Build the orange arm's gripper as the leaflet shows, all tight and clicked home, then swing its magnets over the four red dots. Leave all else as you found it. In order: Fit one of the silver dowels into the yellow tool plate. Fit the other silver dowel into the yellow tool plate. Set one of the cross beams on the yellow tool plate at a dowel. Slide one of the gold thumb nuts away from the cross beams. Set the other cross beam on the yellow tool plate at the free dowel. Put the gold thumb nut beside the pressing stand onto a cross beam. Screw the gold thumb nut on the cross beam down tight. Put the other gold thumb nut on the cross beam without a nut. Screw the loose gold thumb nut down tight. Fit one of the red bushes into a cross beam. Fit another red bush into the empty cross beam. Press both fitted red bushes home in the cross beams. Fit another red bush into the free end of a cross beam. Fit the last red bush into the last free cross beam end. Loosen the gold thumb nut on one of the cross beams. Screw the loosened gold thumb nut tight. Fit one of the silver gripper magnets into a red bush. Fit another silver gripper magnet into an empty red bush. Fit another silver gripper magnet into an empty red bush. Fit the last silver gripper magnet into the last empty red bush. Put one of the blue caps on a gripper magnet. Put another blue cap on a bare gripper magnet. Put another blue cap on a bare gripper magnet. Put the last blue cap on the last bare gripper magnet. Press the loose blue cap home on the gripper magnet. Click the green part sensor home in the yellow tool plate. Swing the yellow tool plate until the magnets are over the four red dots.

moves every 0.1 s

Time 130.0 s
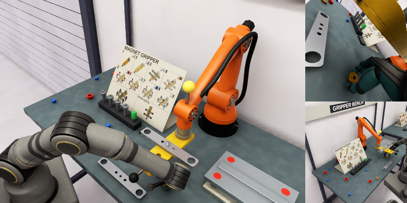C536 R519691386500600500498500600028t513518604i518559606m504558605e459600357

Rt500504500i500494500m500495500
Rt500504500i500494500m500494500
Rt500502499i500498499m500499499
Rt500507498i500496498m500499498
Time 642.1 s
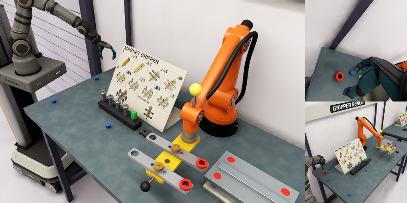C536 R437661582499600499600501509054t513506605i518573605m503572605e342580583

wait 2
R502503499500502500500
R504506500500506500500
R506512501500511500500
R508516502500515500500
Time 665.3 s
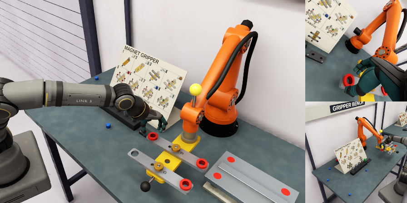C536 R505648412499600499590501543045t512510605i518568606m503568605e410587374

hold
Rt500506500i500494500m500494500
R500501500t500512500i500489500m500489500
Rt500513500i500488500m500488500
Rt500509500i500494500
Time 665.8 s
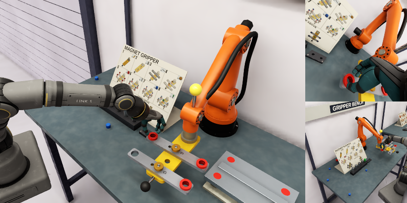C536 R505649412499600499590501543027t512519605i518559606m503559606e410587374

Rt501508498i500493498m500497499
Rt500501500i500497500m500498500
Rt500503499i500496499m500498499
Rt501513495i499491497m500494498
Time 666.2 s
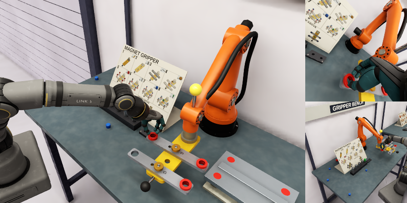C536 R505649412499600499590501543017t513525604i518554605m503555605e410587374

Rt500501500i499500500m500499500
Rt501509497i500494498m500497499
Rt499493503i501504502m500501501
Rt500502500i500498500m500499500
Rt501510497i500494498m500496499
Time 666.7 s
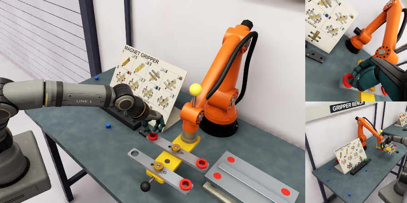C536 R505649412499600499590501543009t513529603i518550604m503552604e410587374

Rt500497501i500502501m500501501
R500501501
hold
hold
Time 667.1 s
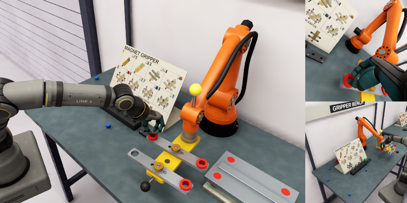C536 R505649412499600499590501543010t513529604i518551605m503552605e410587374

R501501500
Rt500499500
R501502500
R501502500
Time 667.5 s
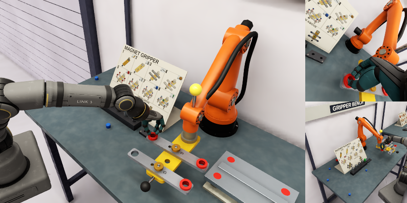C536 R505649412499600499590501543013t513526604i518552605m503553605e410587374

hold
R501501500
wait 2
R500501500
R499502500
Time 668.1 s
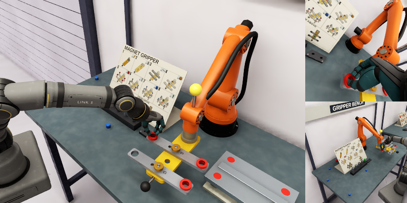C536 R505650412499600499590501543013t513526604i518552605m503553605e411587374

R499503500
R500504500
R500504500
R501505500
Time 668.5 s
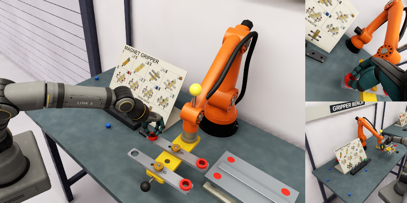C536 R505651412499600499590501543013t513526604i518552605m503552605e411587374

R500507500500500500500i500501500
R501509500
R501510500
R501511500i500502500
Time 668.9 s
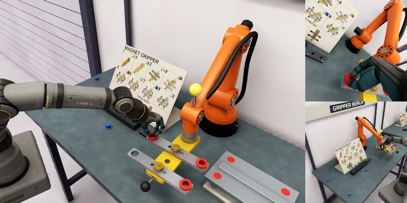C536 R505651412500600499590500543013t513526604i518552605m503552605e411588373

R501512500
Rt500500501i500502501
hold
Rt500502500i499500500m500499500
Rt501507498i500496499m500498499
Rt501508498
Rt501506499
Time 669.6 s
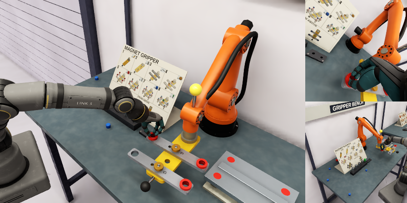C536 R504651412499600499590501543010t512527604i518549604m503551604e411588374

R501512500t501505499i500499500
Rt501504499i500501500
Rt501502500m500501501
Ri500502501
Rt501503500
R502511500i500501500
R502510499
R502507499t501502500i500502500
R502503499t501501500i500502501
R502501499
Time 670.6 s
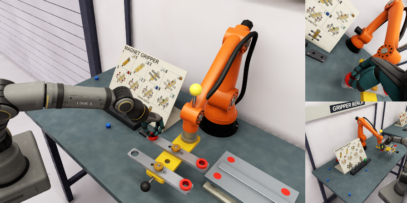C536 R504651412499600499590501543010t513528604i518550604m503551605e411588373

R501499499t500501500
R501498499
R501497500t499500500
Rt500497500i500502500m500501500
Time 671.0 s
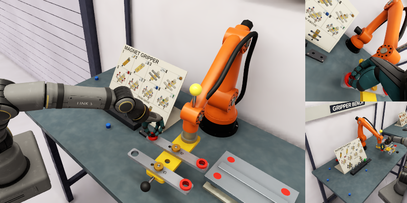C536 R505651411499600499590501543010t513529604i518551605m503551605e411588373

Rt500497501
Rm500501500
hold
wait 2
Re501503494
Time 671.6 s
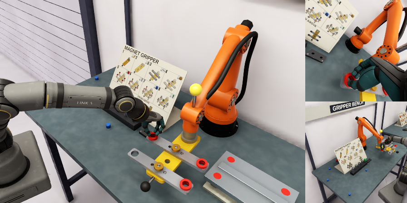C536 R505650411499600499590501543014t513526605i518552605m503553605e411588373

Re502506488
R500500500e504509483
R500496500t500495500i500505500m500505500e503508485
R500489501t500490500i500511500m500511500
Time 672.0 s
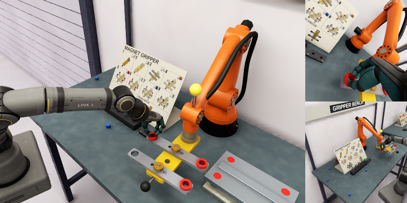C536 R505650411499600499590501543018t513524605i518554605m503555605e412590369

R494482503t500485500i500516500m500516500
R483480509t500484500i500516500m500516500
R469481516
R456484524
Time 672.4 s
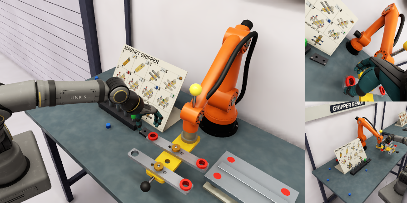C536 R499643415500600499590501543051t513508605i518571605m503572605e407587369

R447488528500500500500
R442493529
R441498530e449480520
R441502531
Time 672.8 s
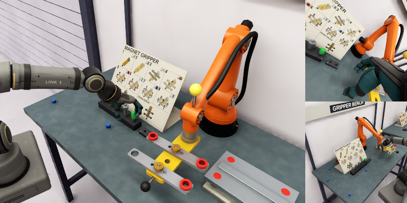C536 R480640424500600499590500543054t513506605i518572605m503572605e391578376

R442504532
R441504532
R441504532
R443502530e480504482
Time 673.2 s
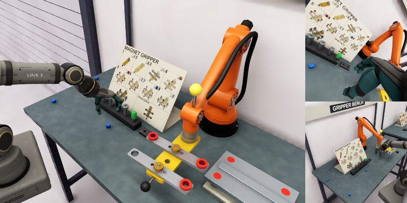C536 R460642435500600499590501543054t513506605i518572605m503572605e379577374

R445501529
R446500529
R445501529
R444502529
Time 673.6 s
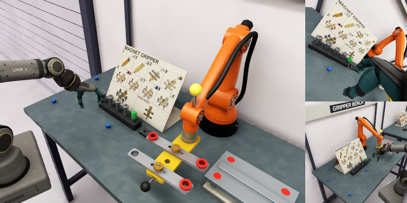C536 R441643444500600499590500543054t513506605i518572605m503572605e374578370

R448503527
R455503523
R465502519e501500499
R475501513
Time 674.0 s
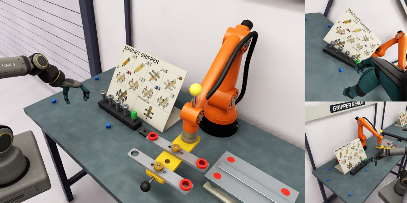C536 R426644452500600499590500543054t513506605i518572605m503572605e371578369

R485500509
R493500505
R498500502
hold
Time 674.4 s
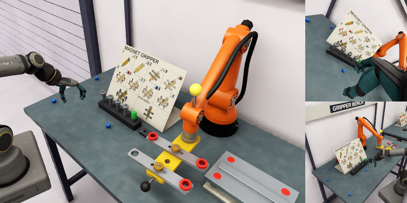C536 R423644453500600499590501543054t513506605i518572605m503572605e372578369

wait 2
B499503500
B496510500
B493518499
B490527499
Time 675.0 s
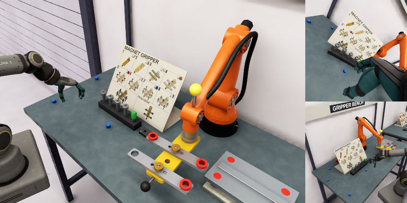C536 R421644455499600499590501543054t513506605i518572605m503572605e369578371

B487534499
B484542499
B482548498
B480554498
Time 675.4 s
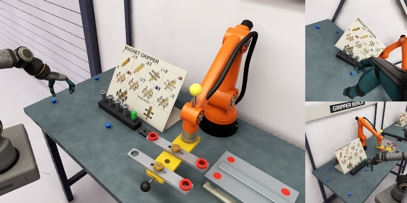C536 R407644465499600499590501543054t513506605i518572605m503572605e355578381

B478559498
B476564498
B475567498
B474570498
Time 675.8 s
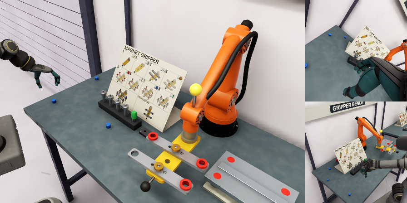C536 R386644481499600499591501542054t513506605i518572605m503572605e334578397

B473571498
B473572498
B473571498
B474570498
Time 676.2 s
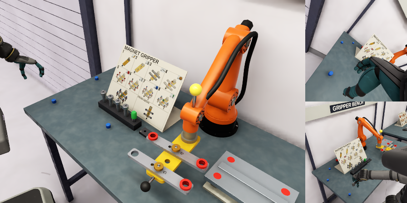C536 R362644500500600499591501542054t513506605i518572605m503572605e310578416

B475568498
B476564498
B478560498
B480555498
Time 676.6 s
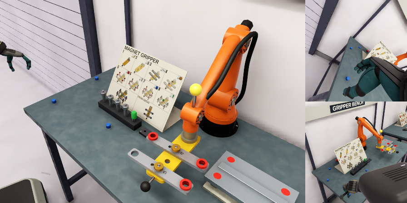C536 R340644517500600499591501541054t513506605i518572605m503572605e287578433

B482549498
B484542499
B487535499
B490527499
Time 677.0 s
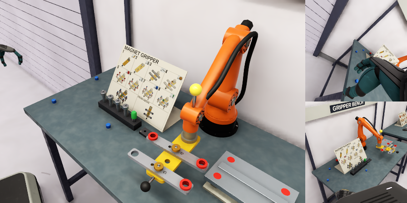C536 R327644527500600499591501541054t513506605i518572605m503572605e272578445

B492519499
B495511500
B499506499
B503506493
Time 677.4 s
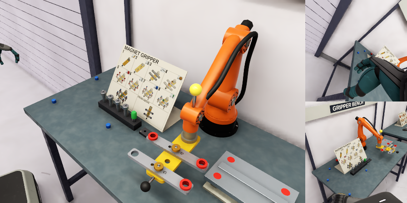C536 R321644531500600499591501540054t513506605i518572605m503572605e268578448

B506513484
B509521475
B512529466
B515536457
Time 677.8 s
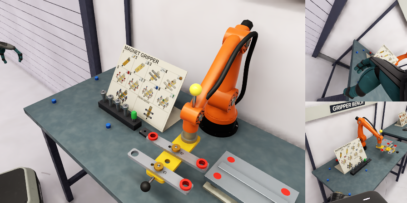C536 R325644535499600499594501535054t513506605i518572605m503572605e266578456

B519542449
B522548442
B525554436
B527559430
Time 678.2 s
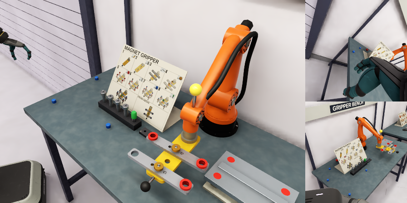C536 R333644545499600500598501519054t513506605i518572605m503572605e263578476

B529562425
B531565421
B532567418
B533569417
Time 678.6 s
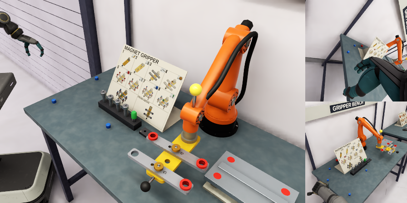C536 R348644555499600500600501498054t513506605i518572605m503572605e264578503

B533569416
B533569416
B533568417
B532566420
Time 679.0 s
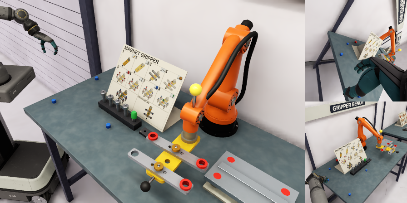C536 R365644563499600500597501474054t513506605i518572605m503572605e272578531

B530563424
B527559429
B525555434
B523549441
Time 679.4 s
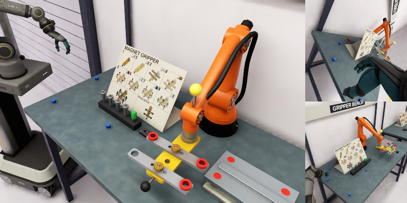C536 R382644566499600500589501455054t513506605i518572605m503572605e283578554

B520544448
B516537455
B513530463
B510523473
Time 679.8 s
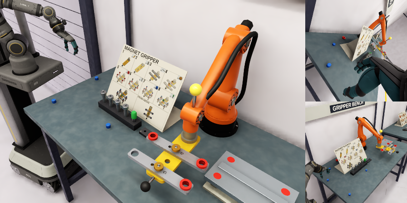C536 R393644566499600500583501444054t513506605i518572605m503572605e293578567

B506515482
B503508491
B503507495
B507515494
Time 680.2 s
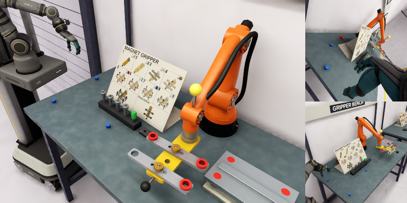C536 R395644565499600500581501441054t513506605i518572605m503572605e297578571

B513529488
B519542483
B524551479
B527556476
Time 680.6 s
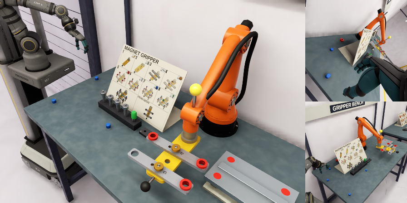C536 R408644571499600500578501438054t513506605i518572605m503572605e310578581

B528559475
B527558475
B525553477
B521544481
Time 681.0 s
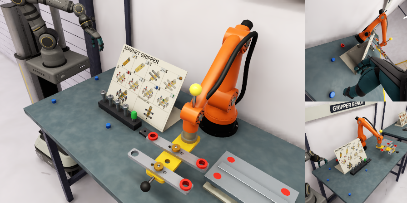C536 R426644579499600500574501433054t513506605i518572605m503572605e330578595

B516534486
B509521491
hold
hold
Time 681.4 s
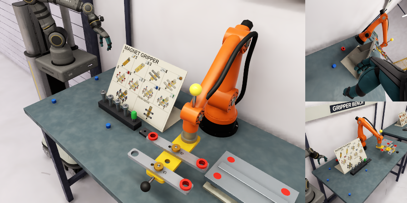C536 R437644582499600500572501430054t513506605i518572605m503572605e339578601

hold
hold
hold
hold
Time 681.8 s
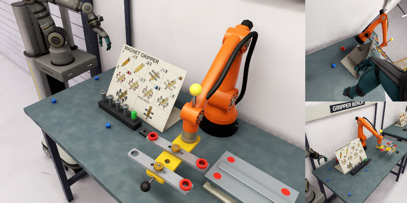C536 R436644582499600500572501430054t513506605i518572605m503572605e339578600

hold
R505503499
R510506499
R518512500500501500500
R523516500
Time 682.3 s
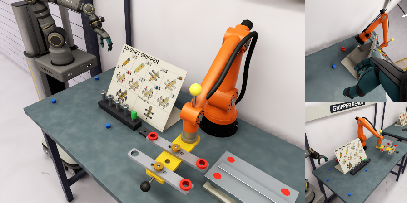C536 R438645582499600500572501430054t513506605i518572605m503572605e342577601

R528521500500502500500
R531523499
R533525500500502500500
R533525500
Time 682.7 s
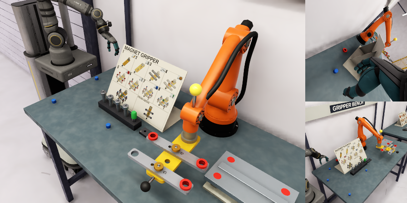C536 R448653582498600500570501429054t513506605i518572605m503572605e356575603

R533525500500502499500
R533524498
R533522496
R533520492
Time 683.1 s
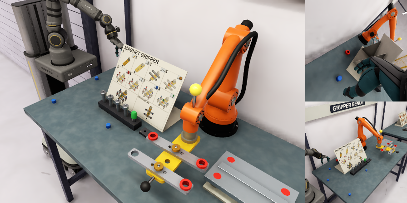C536 R459661582499600500569501427054t513506605i518572605m503572605e371575604

R533519489
R534518486
R534517485
R534516484
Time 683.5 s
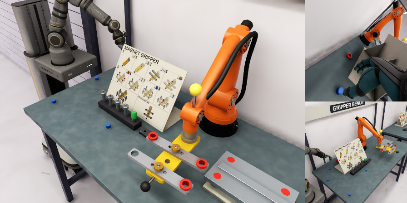C536 R471667578499600500569501427054t513506605i518572605m503572605e384579605

R535516483
R535516483
R535516483
R535515483
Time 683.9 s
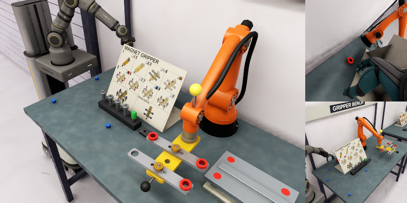C536 R482673573499600500569501427054t513506605i518572605m503572605e396585603

R535514481
R534513478
R533512476
R532510474
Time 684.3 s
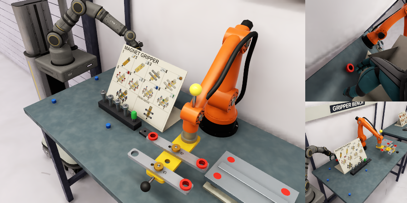C536 R494677567499600500569501427054t513506605i518572605m503572605e406594599

R532510475
R529510476
R521513483
R512516490
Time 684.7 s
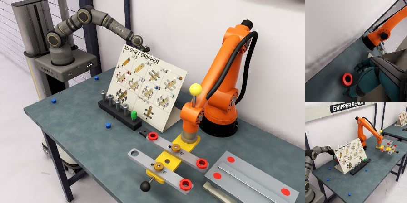C536 R504681559499600500569501427054t513506605i518572605m503572605e414604593

R505515496
R501513498
hold
hold
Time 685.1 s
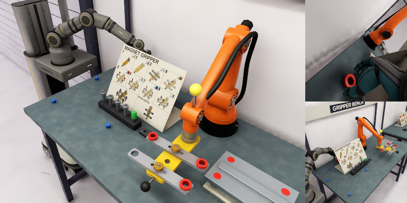C536 R505686558499600500569501427054t513506605i518572605m503572605e416607593

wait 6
R499499499
hold
hold
R499501499
R498502499
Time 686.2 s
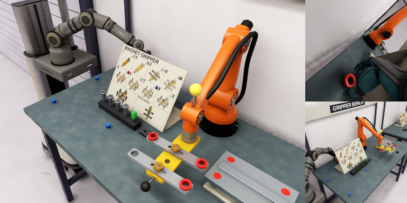C536 R505686558499600500569501427054t513506605i518572605m503572605e416607593

R499505499
R499506499
R500506499
R499505499
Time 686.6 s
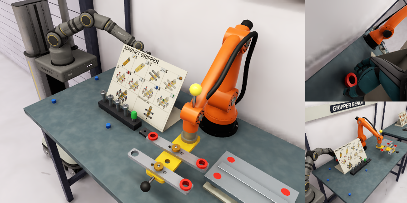C536 R505687558499600500569501427054t513506605i518572605m503572605e416608593

hold
R499503500
hold
hold
